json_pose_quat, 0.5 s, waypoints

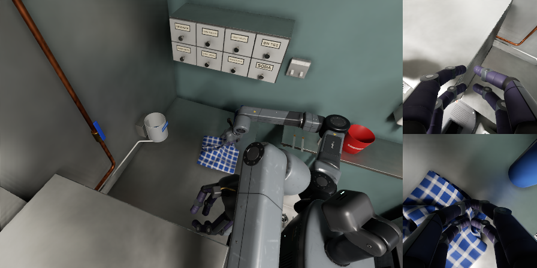R 484 -584 41, 26 -26 -93, -71 -71 0, 0, tips 22 -4 177, 22 8 178, -22 10 175, -22 -8 176. L 420 60 497, 56 32 -77, 50 -87 0, 14, tips 22 16 176, 22 -17 176, -22 -16 176, -22 16 176. Camera 364 235 1078, 22 -60 -77, -93 -36 1
{"right": {"position": [0.484, -0.584, 0.041], "rotation": [0.072, 0.908, -0.375, 0.175], "gripper": 0.000, "thumb": [0.022, -0.004, 0.177], "index": [0.022, 0.008, 0.178], "middle": [-0.022, 0.010, 0.175], "ring": [-0.022, -0.008, 0.176]}, "left": {"position": [0.420, 0.060, 0.497], "rotation": [0.089, -0.908, -0.244, -0.330], "gripper": 0.014, "thumb": [0.022, 0.016, 0.176], "index": [0.022, -0.017, 0.176], "middle": [-0.022, -0.016, 0.176], "ring": [-0.022, 0.016, 0.176]}}

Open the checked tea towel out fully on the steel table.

{"right": {"position": [0.518, -0.538, 0.099], "rotation": [0.067, 0.911, -0.375, 0.159], "thumb": [0.022, 0.022, 0.161], "index": [0.022, -0.031, 0.153], "middle": [-0.022, -0.023, 0.157], "ring": [-0.022, 0.025, 0.155]}, "left": {"thumb": [0.022, 0.016, 0.175]}}
